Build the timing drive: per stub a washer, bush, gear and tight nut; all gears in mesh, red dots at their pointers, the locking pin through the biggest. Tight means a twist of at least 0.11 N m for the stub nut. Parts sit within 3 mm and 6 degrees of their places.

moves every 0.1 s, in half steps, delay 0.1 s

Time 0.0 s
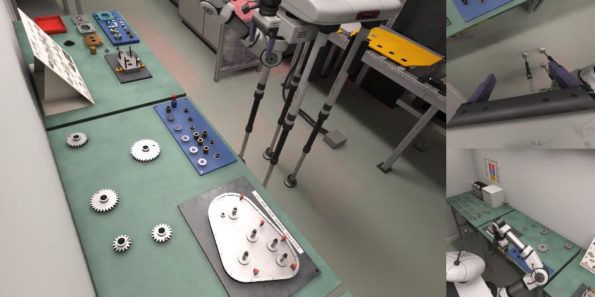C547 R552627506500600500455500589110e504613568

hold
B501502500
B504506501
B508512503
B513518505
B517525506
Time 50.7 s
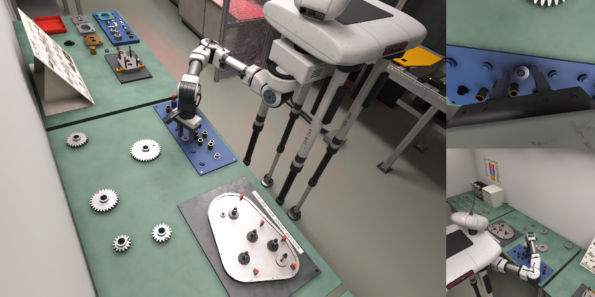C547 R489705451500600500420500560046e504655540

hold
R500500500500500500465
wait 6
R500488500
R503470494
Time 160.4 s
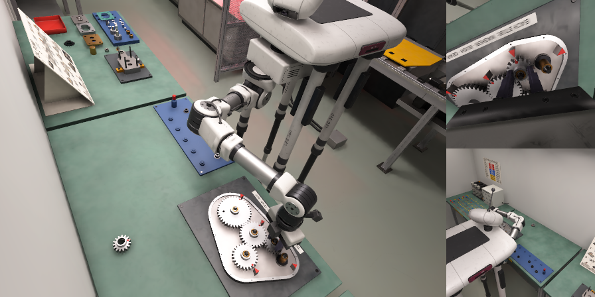C547 R566698343501600500542499409035e504639409

hold
hold
hold
hold
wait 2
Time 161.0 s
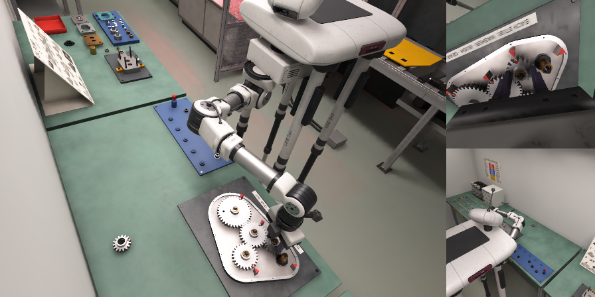C547 R566698343501600500542499409038e504639409

hold
hold
R500486500
R498470500
R490452499500494500500
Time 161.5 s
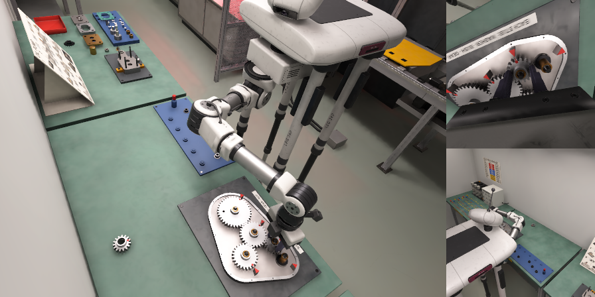C547 R566696343501600500542500409036e504638409

R472448499500488500500
R434462498500470500500
R398484498500454500500e447512538
R369498497502440500500
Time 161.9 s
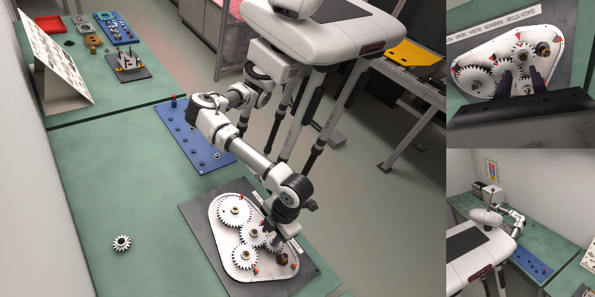C547 R554688343501600499558499419036e498636414

R360500496502436500505
R353500497502434500500
R353500497500432500500
R353502497500432500500
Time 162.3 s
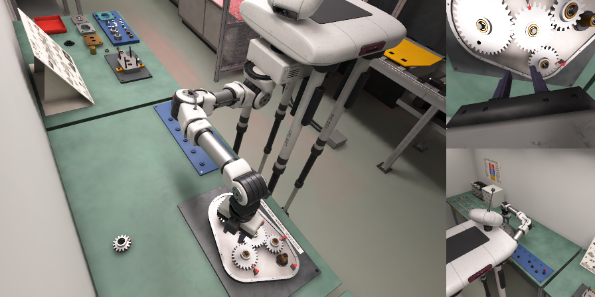C547 R525688341501600500588499453041e488640423

R355500497500432500500
R355500497502432500500
R353500497502432502500
R355500497500432502500
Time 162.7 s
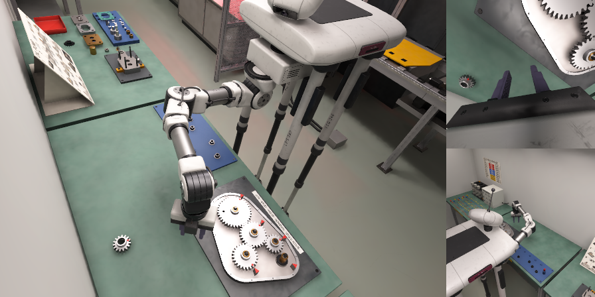C547 R496688340501600501600499497041e483643428

R355500497500432500500
R357500497500434500500
R366502496500436500500
R386512497500446502500
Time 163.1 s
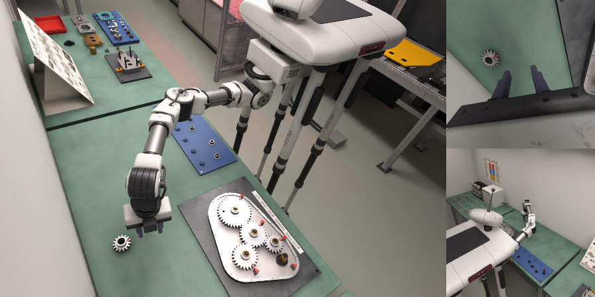C547 R468689340501600500591499541041e483645427

R410526497500456502500
R440538497500470502500
R466542498500482502500
R486534496
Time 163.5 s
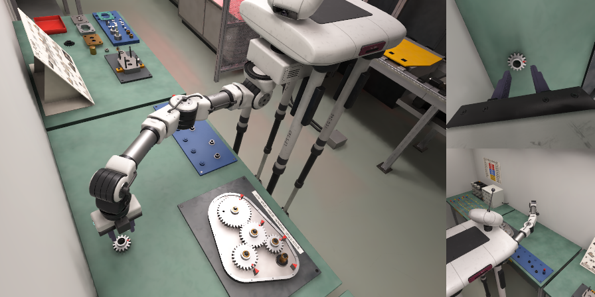C547 R454695339501600500579499561041e486648422

R496520498
R500508498
hold
hold
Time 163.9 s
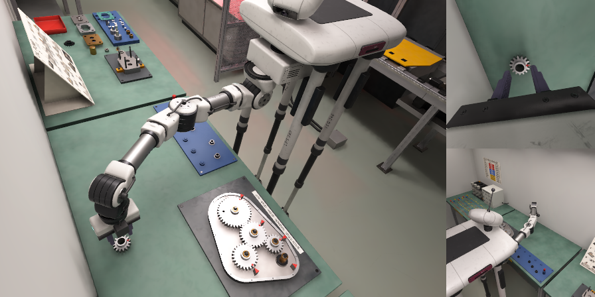C547 R453698339500600500579500562041e486650422

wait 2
R500506498
R498516496498498498500
R498530496
R500540498
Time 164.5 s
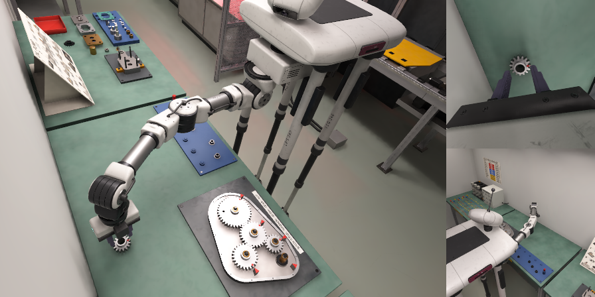C547 R453701338501600499578499562041e486651422

R500536500
R500524500
hold
hold
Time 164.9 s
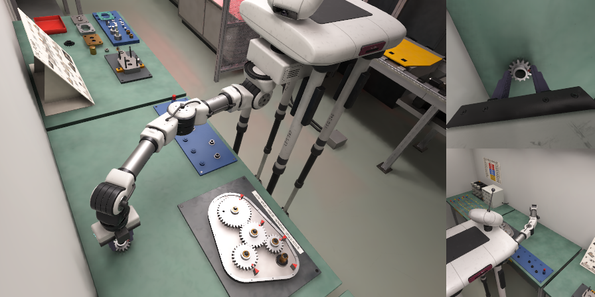C547 R453706338501600499578499562041e485654423

hold
R500500502500500500460
hold
hold
hold
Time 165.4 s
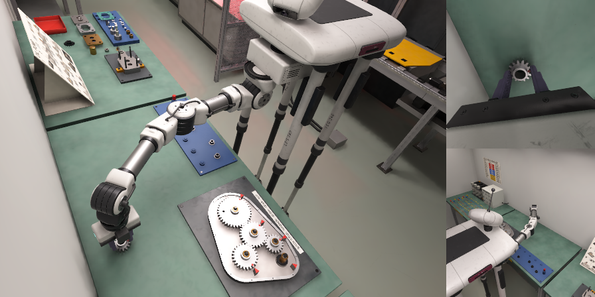C547 R453706339501600499578500562032e485654423

R500502500
hold
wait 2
R502488498
R508470499500502500500
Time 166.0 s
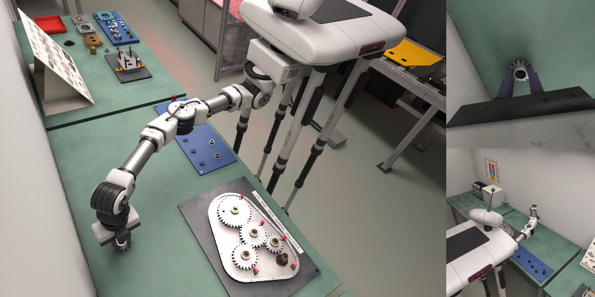C547 R453706339501600500578499562028e485654423

R531436496500508502500
R561410495500516502500
R600404492500526500500
R628422491500534500500
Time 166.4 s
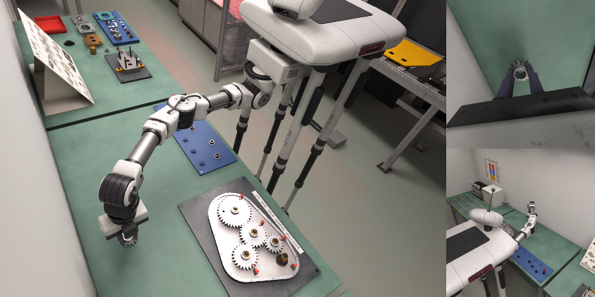C547 R464691338500600499584500554028e484646425

R644454491500538500500
R646480491500538500500
R646496489498538498500
R647500487498540498500
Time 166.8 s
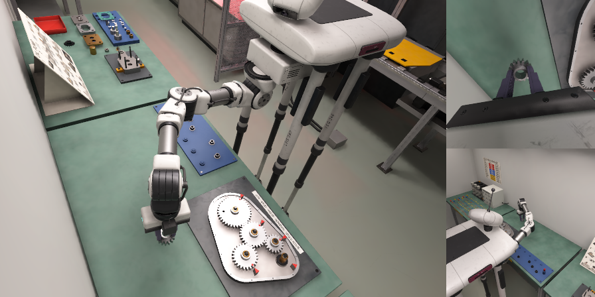C547 R489684336500600499594501533028e485642426

R648500489500540498500e526502471
R646500491500538500500
R646500489500538500500
R644500489500538500500
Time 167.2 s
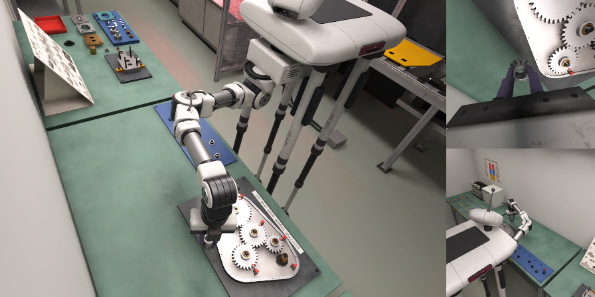C547 R522685334500600499600500504028e492641419

R646498489500538500500
R644498491498538500500
R642498491498538500500
R634500492498536500500
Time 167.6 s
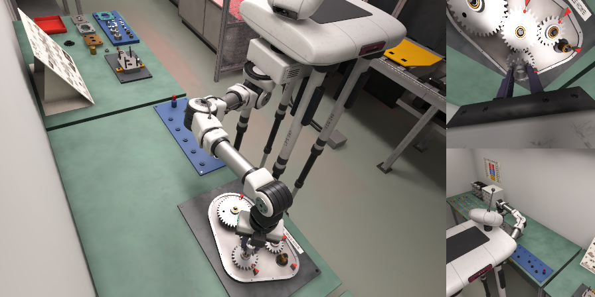C547 R551685333500600499597500477028e504639409

R616502493500530500500
R591506495500524498500
R559508497500516498500
R532510498500510500500
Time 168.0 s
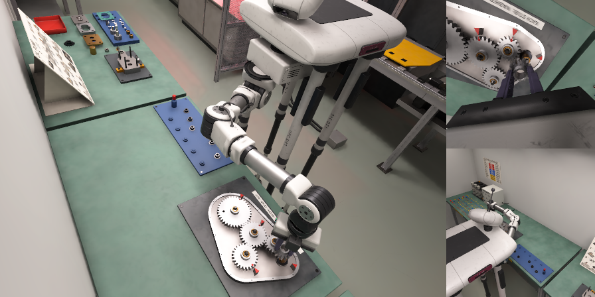C547 R570686332500600500592500461028e515638403

R512506497
R504504498
hold
hold
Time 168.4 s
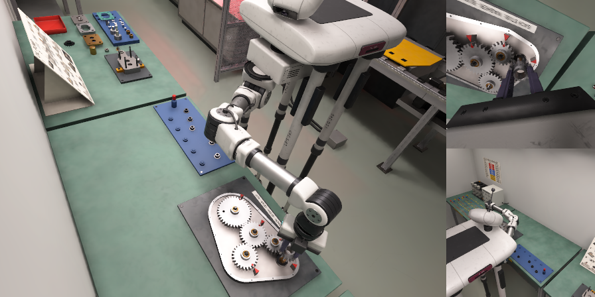C547 R572687331500600500591500459028e516639402

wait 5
R500500500500500498500
R500504502500500496500
R500508502500500496500
R500510502
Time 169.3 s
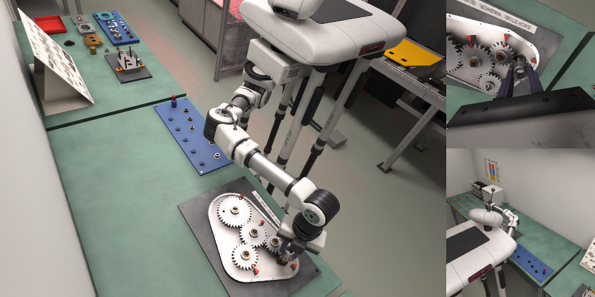C547 R571687332501600500591499459028e516639402

R500510502
R498510500
R498512500
R500512500
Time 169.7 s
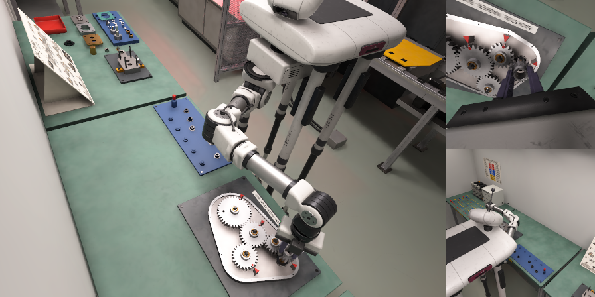C547 R571690332502600500591499459028e515641402

R500512500
R500510500
R500510500
R500510500
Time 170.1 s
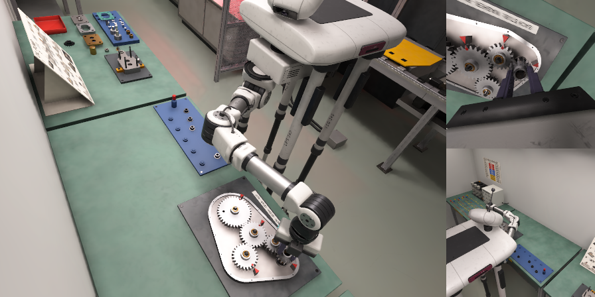C547 R571693332502600500591499459028e514642402

R500512500
R500512500
R500510500
R500510500
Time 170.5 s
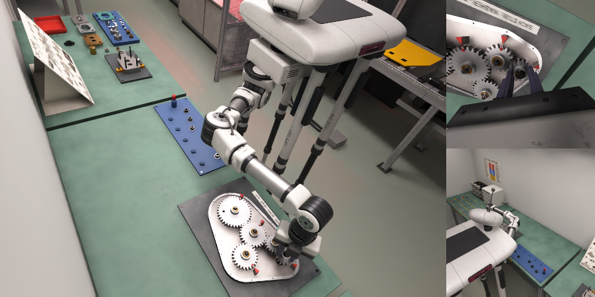C547 R571695332502600500591499459028e514643402

R500510500
R500512500
R500512500
R500512502
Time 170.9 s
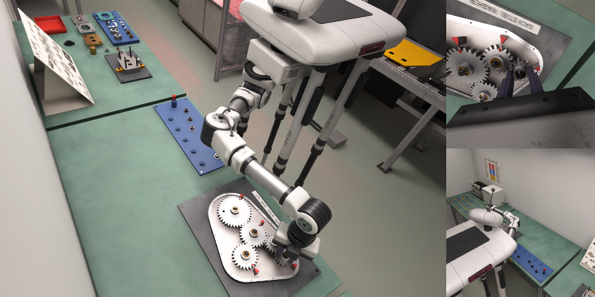C547 R571697332502600500591499459028e514644402

R500508502
hold
R500502500
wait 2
R500502500500500500510
R500502500500500500508
hold
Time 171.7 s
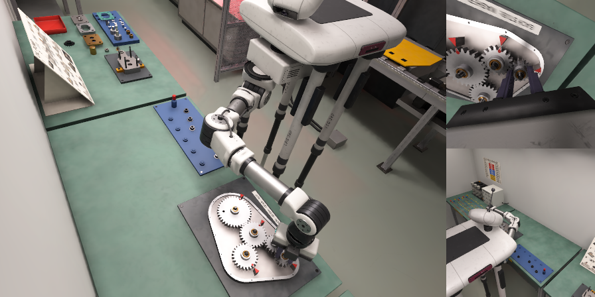C547 R571698332502600500591498459028e514645402

hold
hold
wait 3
R500492500
R500482500
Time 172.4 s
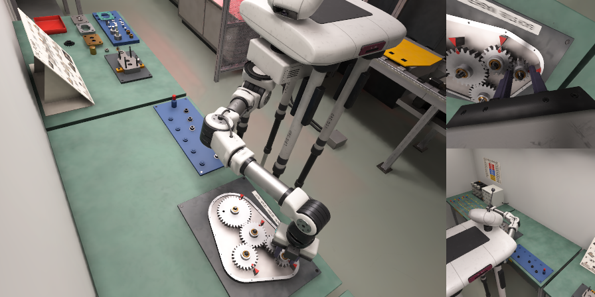C547 R571698332502600500591498459036e514645402

R500460500
R500444500
R500448500
R500466500
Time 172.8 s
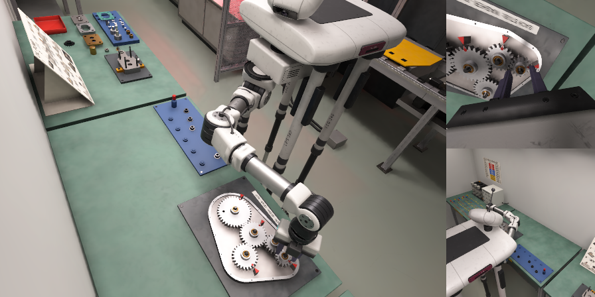C547 R571692332502600500591498459036e514641402

hold
hold
R500500500
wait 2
B495500500
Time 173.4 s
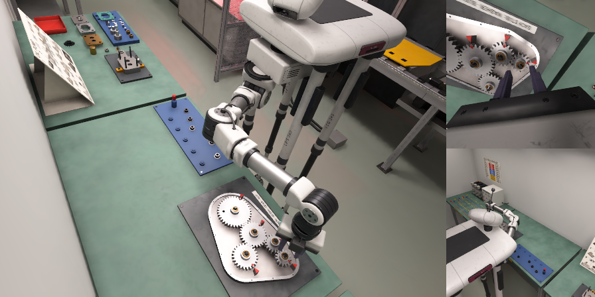C547 R571687332502600500591498459036e515639402

B483500500
B466500500
B453500500
B448500500
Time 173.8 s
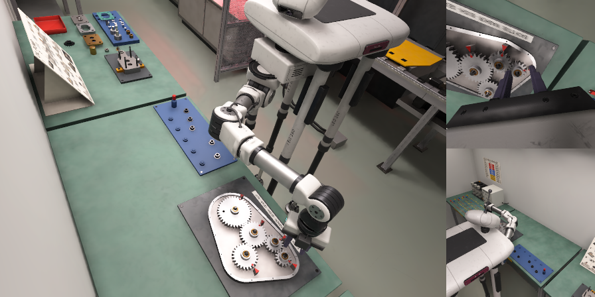C547 R581687338502600500591498459036e524639408

B454501500
B468501500
B486500500
R496504498500500498500
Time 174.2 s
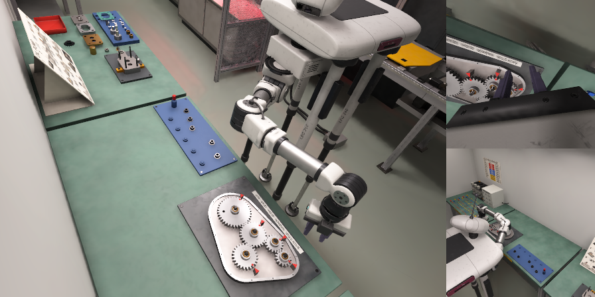C547 R594687345501600500591499459036e537639416

hold
R500500500
hold
hold
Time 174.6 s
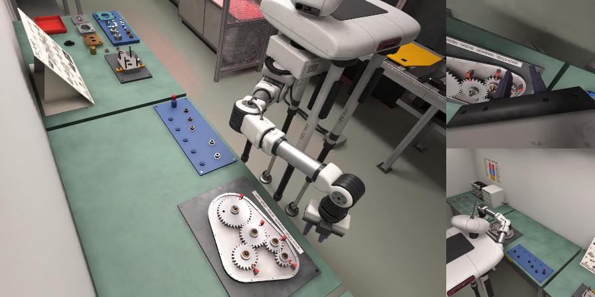C547 R592687345502600500591498459036e536639415

hold
R493500509500498500500
R485500522500492500500
R462500550500484500500
R443500578500474500500
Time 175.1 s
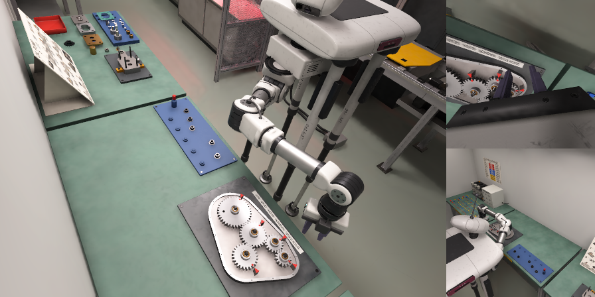C547 R591687348502600500593498462036e530639418

R426500600502468500500
R420500611502464500500
R416500615502462500500
R416500617502462500500e405514602
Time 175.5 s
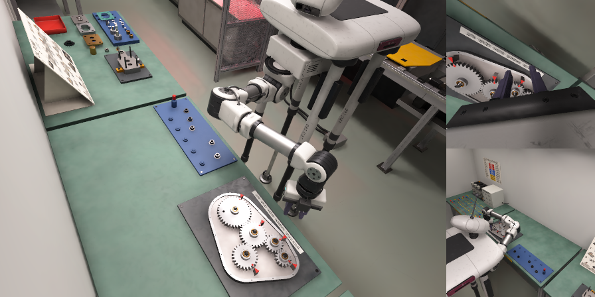C547 R576687368502600500599498483036e510638435

R414500617502462498500
R414500617502462498493
R414500619502462500500
R413500621502462500500
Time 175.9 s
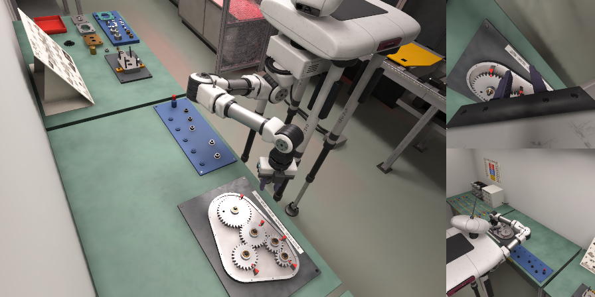C547 R559687391502600500600498510036e494642458

R413498621502464500500e452500649
R411498620502464500500e463502659
R411498622502462500500e483492665
R411500622502462500500e496500675
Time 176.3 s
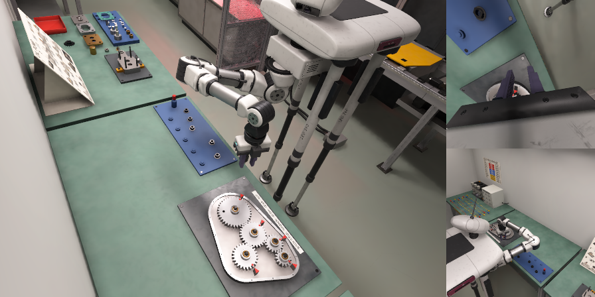C547 R541687414501600500594499534029e486643489

R411500624502462500500e517490683
R413500627502462500500e535494683
R414498629502462500500e554498677
R414498629502462500500e570502671
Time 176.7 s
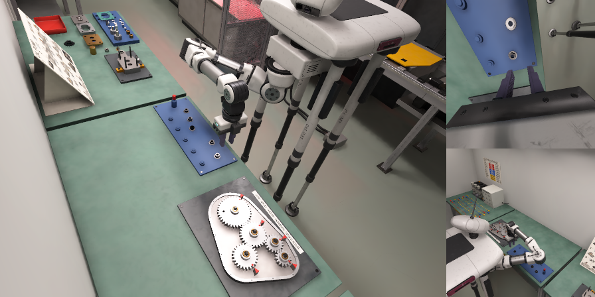C547 R524687439500600500582500557029e492643526

R414500629502462500500e586504661
R417500627500462500500e600500647
R419500627500464500500e608494627
R419500627500464500500e610492608
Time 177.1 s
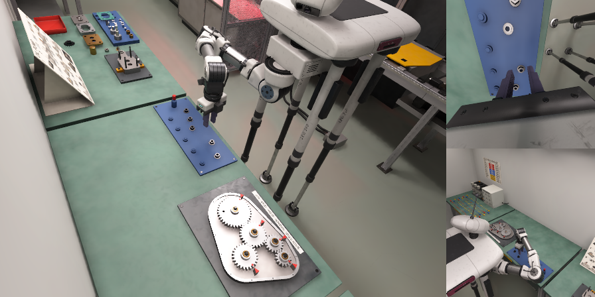C547 R509687461500600500567500574029e505644550

R421500624502464500500e599498584
R426502616502464500500e587498565
R438512599502470500500e569500546
R450524581500476500500e551510532
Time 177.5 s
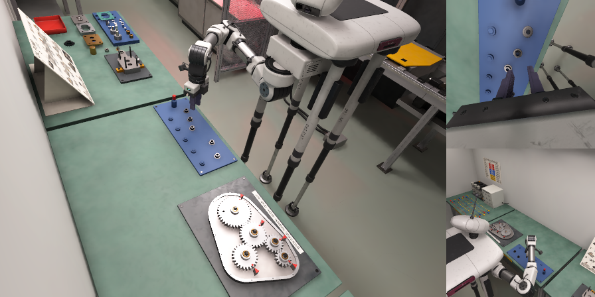C547 R492687487500600500544500590029e529643570

R466536552500484500500
R480540530502490500500
R490532513
R498518504
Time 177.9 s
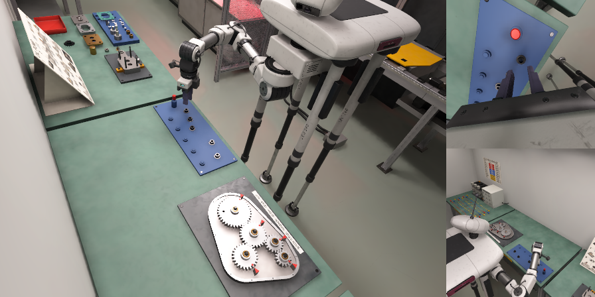C547 R486694497500600500534500594029e533647573

R500508500
hold
hold
hold
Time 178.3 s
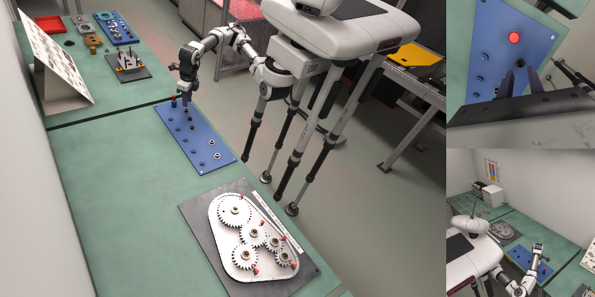C547 R486696497500600501535500594029e533648573

hold
R498508500498510500500
R498520500498518500500
R498538500498516500500
R500550500500510500500
R500546500
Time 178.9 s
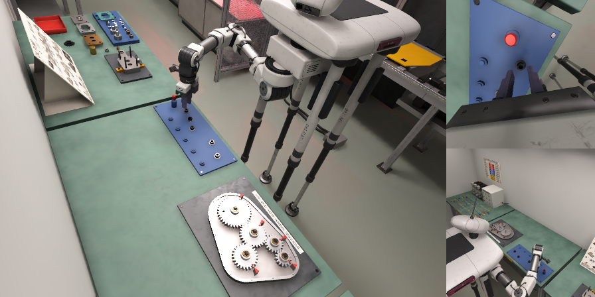C547 R486701497500600499543501590029e533651574

R500530500
R500514500
hold
hold
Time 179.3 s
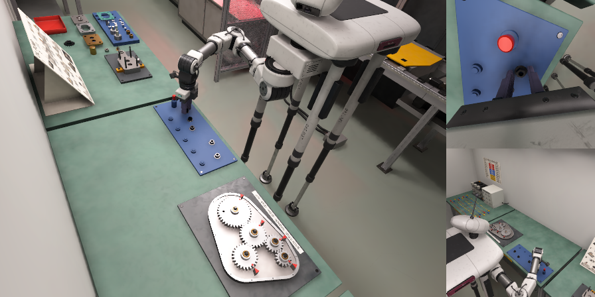C547 R486706497500600499544500590029e533653574

R500500500500500500471
hold
hold
hold
hold
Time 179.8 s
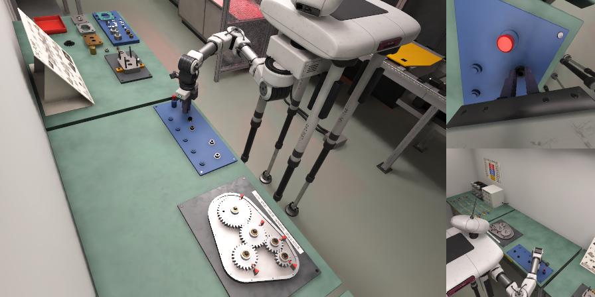C547 R486707497500600499544500590017e533653574

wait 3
R500488500
R503472494500498500500
R509442475500492500500
R518420448500484500500
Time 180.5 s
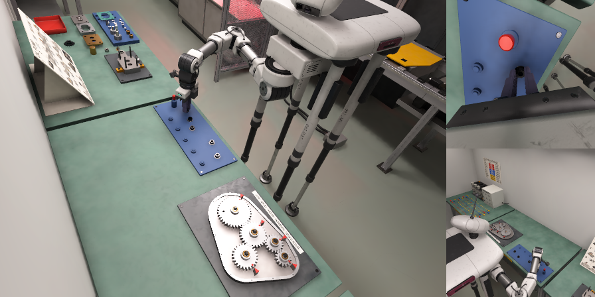C547 R486703496500600499543500590016e532650573

R530416413500474500500
R541432388498466500500
R549460373498460500500
R549484371500460500500
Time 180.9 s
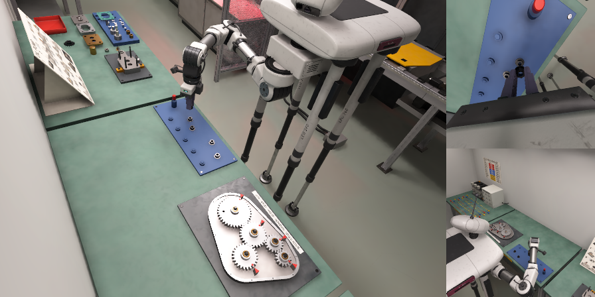C547 R493688478500600499525501597016e518641562

R550498369500460500500
R550502369500460500500
R552502369498460498500e422480378
R551500371498460500500e433480371
